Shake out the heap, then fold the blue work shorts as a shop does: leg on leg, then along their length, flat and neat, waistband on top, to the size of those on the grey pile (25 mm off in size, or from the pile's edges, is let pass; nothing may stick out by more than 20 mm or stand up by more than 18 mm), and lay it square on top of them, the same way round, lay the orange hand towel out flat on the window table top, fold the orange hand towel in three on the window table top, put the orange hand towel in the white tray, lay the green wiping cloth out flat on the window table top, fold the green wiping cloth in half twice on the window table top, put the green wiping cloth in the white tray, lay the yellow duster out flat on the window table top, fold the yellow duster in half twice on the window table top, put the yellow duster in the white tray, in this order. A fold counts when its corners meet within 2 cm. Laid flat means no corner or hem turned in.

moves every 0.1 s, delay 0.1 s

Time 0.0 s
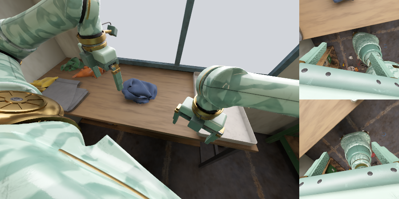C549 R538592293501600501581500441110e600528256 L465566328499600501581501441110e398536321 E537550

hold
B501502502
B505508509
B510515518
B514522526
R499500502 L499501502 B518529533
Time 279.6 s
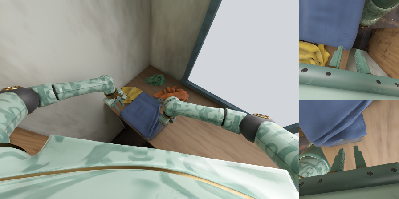C557 R524665314492600505568501573029e590587279 L455659334514598490438501422027e399573295 E508558

R469504508498500497505 L498513503501499500495
R469504509498500497500 L498512503
R471504509498500497500 L498511502
R477502506 L498510502
R483501503499500499500 L499507502500500500500
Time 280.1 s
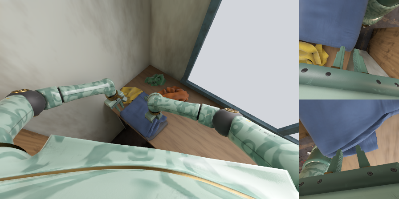C557 R508668319498600501568501573034e569588285 L454666335514598490439501421022e403577295 E508558

R492500502 L500504501
R498500501500500500505 L500501500500500500503
R500500500501500500500
R500500499501500500497 L500499500500500500496
hold
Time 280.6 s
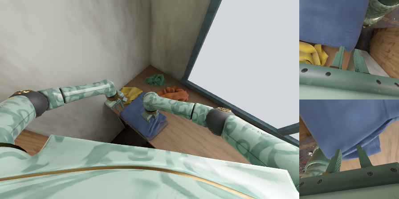C557 R505668319499600501568500573039e562588285 L454667336514598490438501421024e404578295 E508558

hold
hold
L501504499501500500500
L501509499501500501500
L501515499502500502500
L500519499502500503500
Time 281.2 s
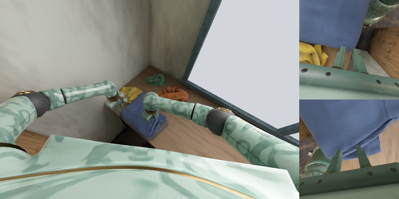C557 R505668319499600501568500573036e563588285 L454669336514599491438501421020e405579295 E508558

L501521499503500503500
L501520499503500504500
L501516499502500503500
L499512500502500502500
L499506501
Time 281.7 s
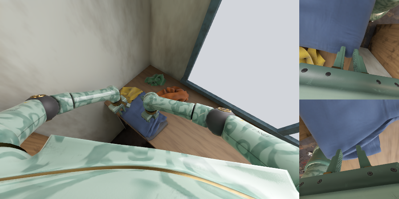C557 R505668319499600501568500573036e563588285 L454680336508599494438501421020e410584295 E508558

hold
hold
hold
L500501499
L500503499
L501505499
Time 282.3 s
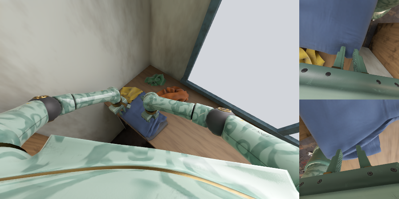C557 R505668319499600501568500573036e563588285 L454682336508600496438501421020e411584294 E508558

L501505499
L501505499
L501506499
L500507499
L500499500
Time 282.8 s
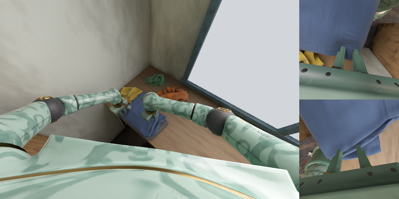C557 R505668319499600501568500573036e563588285 L455684336508600496438502421020e413586294 E508558

L500498499
hold
hold
hold
hold
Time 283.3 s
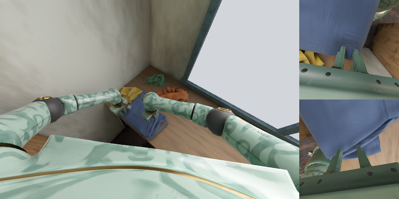C557 R505668319499600501568500573036e563588285 L455683336508600496438502421020e413586294 E508558

R498507501
R496516502
R495522502
R495524503
R496523501
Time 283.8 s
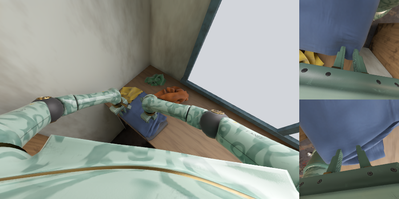C557 R503675320499600501568500573036e558589284 L455683336508600496438502421020e413586294 E508558

R499519499
R503512496
R508506493
R510502492
R510501492
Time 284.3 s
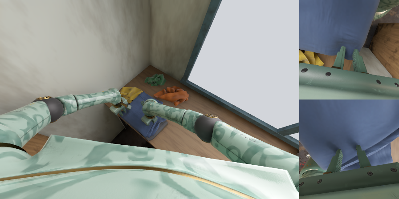C557 R505683318499600501568500573036e553591281 L455684336508600496438502421020e413586294 E508558

R510502491
R510502490
R511502490
R512502491
R511503490
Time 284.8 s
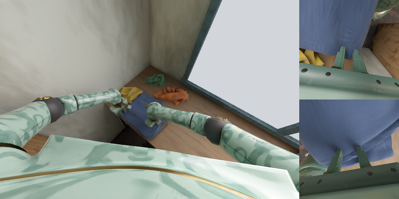C557 R509683314498600501568500573036e562593279 L455684336508600496438502421020e413586294 E508558

R511504489
R511503490
R511501491
R511502491
R511502491
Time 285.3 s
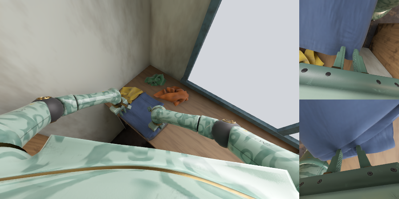C557 R515684309498600501568500573036e569595278 L455684336508600496438502421020e413586294 E508558

R510502491e511499499
R510502492
R510500492
R510496492501500501500
R509487493503499504500
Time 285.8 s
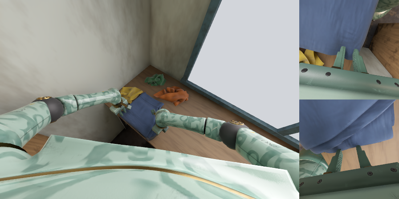C557 R520684305498600501568500573036e575595276 L455684336508600496438502421020e413586294 E508558

R510478495505498506500
R510471497506497507500
R510468498506497507500
R508470498505498507500
R507476498504498506500
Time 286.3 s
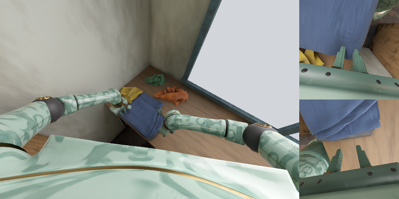C557 R526671303487599511565500576036e592591273 L455684336508600496438502421020e413586294 E508558

R504487499503499504500
hold
hold
R500499500
hold
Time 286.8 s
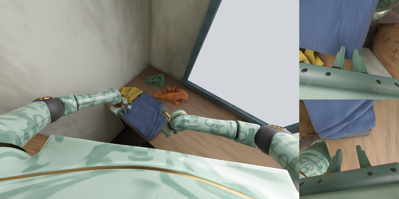C557 R527667302482597514564501577036e599589271 L455684336508600496438502421020e413586294 E508558

L500499500
L499493500
L499486501
L499477502
L500470503
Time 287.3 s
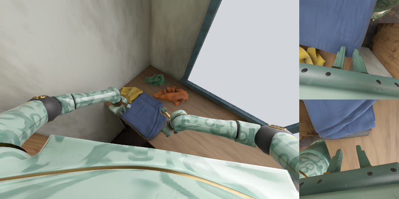C557 R527666302482597514564501577036e600589271 L454679336508600496438501421020e411584294 E508558

L502467505
L504468506
L508469509
L511472510
L510477509
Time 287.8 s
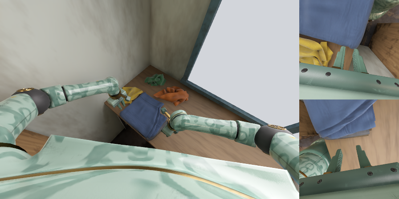C557 R527666302482597514564501577036e600589271 L457663340508600496438502421020e405577297 E508558

L508484506
L504492502
hold
hold
hold
L505500505
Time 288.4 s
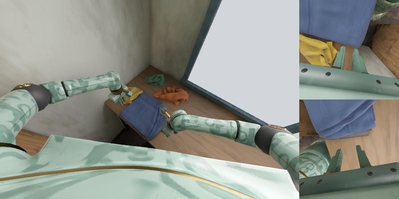C557 R527666302482597514564501577036e599589271 L459657342508600496438501421020e406575299 E508558

L510499511
L516499516
L521500520
L523500521
L523499520
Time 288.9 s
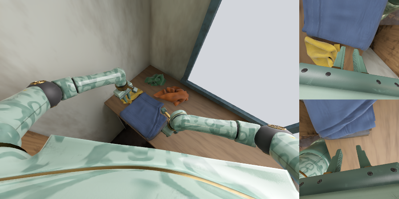C557 R527666302482597514564501577036e599589271 L467657349508600495438501421020e414576304 E508558

L518499517
L512499512
L506499506
hold
hold
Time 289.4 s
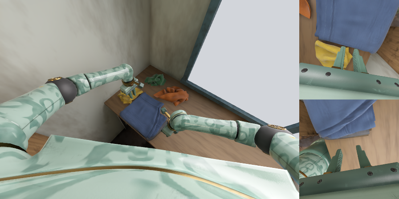C557 R527666302482597514564501577036e599589271 L474657356508600495438501421020e426576308 E508558

L500500500
hold
L502501501501500500497
L510506504505500497500
L519513508510500493496
L525518512513499491500
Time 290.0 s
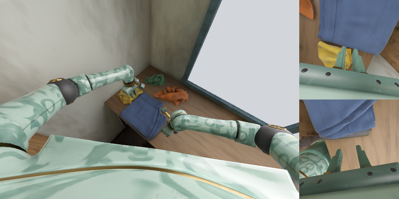C557 R527666302482597514564501577036e599589271 L476659357511599500438507421013e427577307 E508558

L527519514514499490497
L528519514515500490500
L528518514516500490500
L528518514516500489500
L526518513515500490500
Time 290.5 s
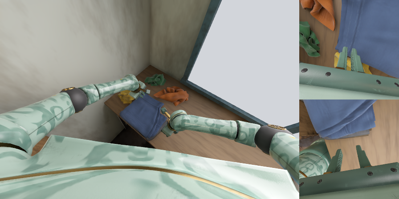C557 R527666302482597514564501577036e599589271 L491669365528593525443537427010e433584303 E508558

L518518509510500493500
L510517504506499496503
L503517502
L501518501501500500497
L501516502
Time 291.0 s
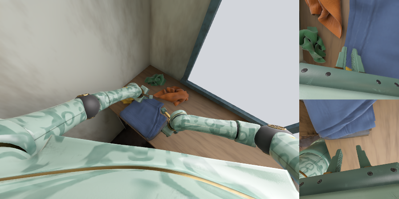C557 R527666302482597514564501577036e599589271 L498679369535586537447551432010e444589300 E508558

L501513501
L498507501
L494502502
L492500503
R499500500 L492500504
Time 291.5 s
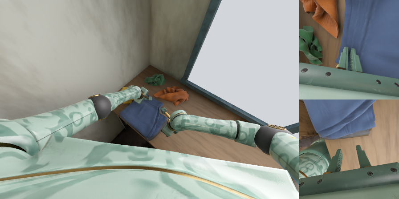C557 R527666302482597514564501577036e599589271 L496683370535586537447551432006e455589299 E508558

L494499504
L495495503
L495488501
L497481497500500500503e454498506
L499476496
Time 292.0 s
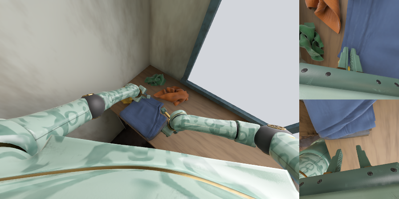C557 R527666302482597514564501577036e599589271 L494680371535586537447551432008e449589300 E508558

L501474495498500500514
L505470499496501501500
L508468501494501503514
L510467503493501504500
L510468503492501504513
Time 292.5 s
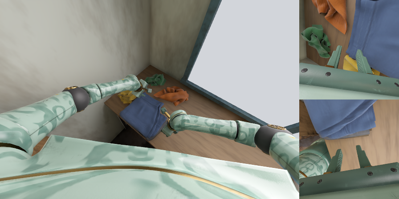C557 R527666302482597514564501577036e599589271 L495665370532589532445545430037e435584304 E508558

L510469503493501503500
L509471503494500502500
L506481502496500502500
hold
hold
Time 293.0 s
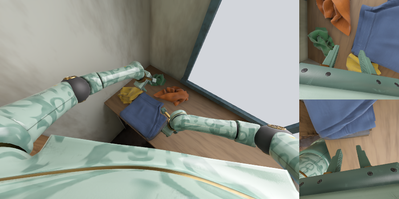C557 R527666302482597514564501577036e599589271 L499652372528593523443535426050e437576310 E508558

hold
B500500499
B501500490
B501499474
B502499458
B503499445
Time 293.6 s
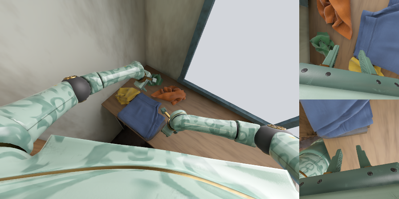C557 R527666302482597514564501577036e599589272 L499652372528593522443535426050e437576308 E508558

B503498438
B503498436
B503499441
B503499452
B502499468
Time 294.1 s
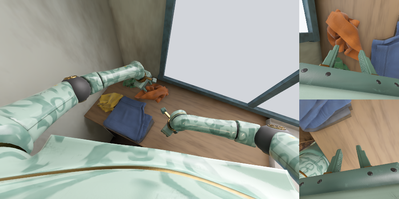C557 R527666302482597514564501577036e598589272 L499652372528593522442535426050e436576308 E508558

B501500485
hold
L499499499
hold
hold
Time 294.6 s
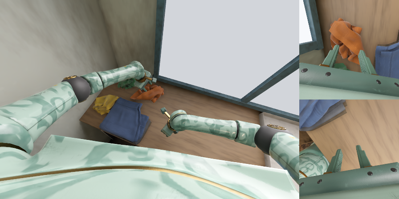C557 R527666302482597514564501577036e600589271 L499652372528593522443535426050e438576310 E508558

hold
L500499500
Re501502501 Le498502501
R500499500
Re503506502 Le494505502
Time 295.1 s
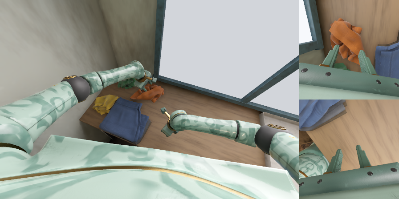C557 R527666302482597514564501577036e600588271 L499651372528593522442535426050e438576310 E508558

Re504508502 L500498500e493507503
R500499499e504510503 Le492509504
Re504509504 Le493508504
Re504511505 Le493510504
Re505512505 Le492511505
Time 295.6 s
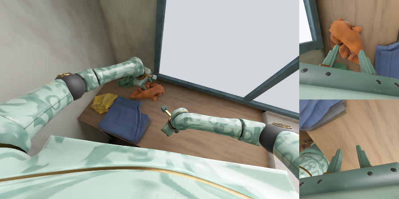C557 R527659301482597514564501577036e601586271 L499645371528593522443535426050e434573310 E508558

Re505513506 Le492512505
Re505514506 Le492512506
Re504514507 Le492512506
Re504514508 Le493513506
Re504514508 Le493513506
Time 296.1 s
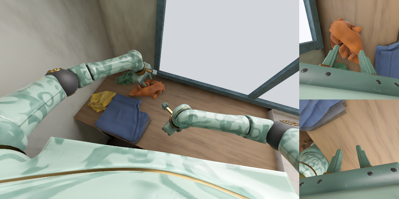C557 R526648299482597514564501577036e604582272 L499634369528593523443535426050e429569311 E508558

Re504514508 Le493512506
Re503514509 Le494512506
Re503513510 Le494512506
Re502513510 Le495512507
Re502513510 Le495512507
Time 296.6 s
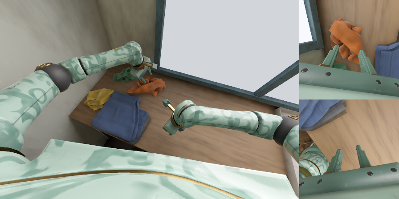C557 R526637297482597514564501577036e606578274 L498622367528593523443535426050e425564312 E508558

Re502513511 Le495512507
Re502513512 Le495512507
Re501513512 Le496512507
Re501511511 Le497511507
Re500508510 Le497509506
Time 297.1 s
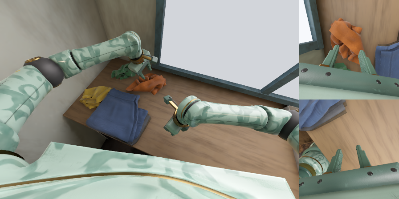C557 R526625294482597514564501577036e606574277 L498611363528593523443535426050e422559313 E508558

R500501500e500506509 Le498507505
Re500505507 L500501499e499506504
Re500505505 Le499505503
hold
R499501499e500503503 Le500503502
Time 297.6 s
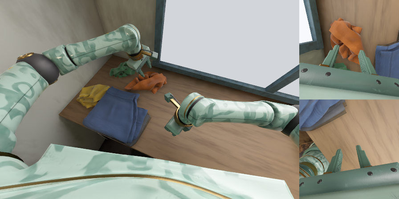C557 R526619292482597514564501577036e606571279 L498605361528593523443535426050e420557313 E508558

hold
hold
R500499500
hold
hold
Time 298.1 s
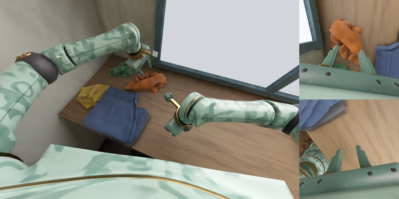C557 R525618291482597514564501577036e606571280 L498604361528593522443535426050e420556313 E508558

R504499500 L498501500499497500500
R508498499499501499506 L495501501498493500503
R513496498 L492502502498488500500
R516494498499501499500 L489503502497485499496
R517494499499502499500 L488503502497484499500
